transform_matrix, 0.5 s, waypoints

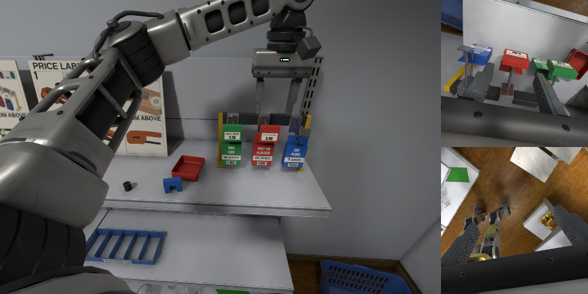R 388 -383 244, 0 0 -100, 0 -100 0, 110. L 501 233 222, 2 2 -100, -60 80 0, 58. Base. Head 41 32. Camera 108 58 377, 64 55 -53, 65 -76 0
right matrix: 1.000 -0.004 0.000 0.388 -0.004 -1.000 0.001 -0.383 0.000 -0.001 -1.000 0.244; gripper: 0.110
left matrix: -0.797 -0.604 0.024 0.501 -0.604 0.797 0.017 0.233 -0.030 -0.001 -1.000 0.222; gripper: 0.058
base: 0.000 0.000 0.000
head: 0.707 0.560

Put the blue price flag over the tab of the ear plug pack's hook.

right matrix: 1.000 -0.001 0.000 0.388 -0.001 -1.000 0.000 -0.382 0.000 0.000 -1.000 0.245
left matrix: -0.796 -0.605 0.019 0.425 -0.605 0.796 0.013 0.261 -0.023 -0.002 -1.000 0.202; gripper: 0.060
